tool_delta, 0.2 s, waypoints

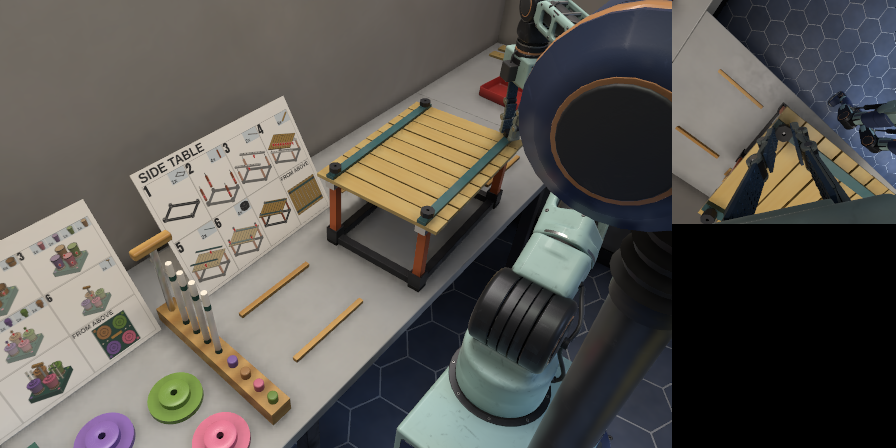R 403 650 1050, 0 100 0, 27 0 -96, 25. Base. Camera 880, 0 67 74, 100 0 0

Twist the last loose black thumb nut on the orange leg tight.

R499500501500500553475 B500500500
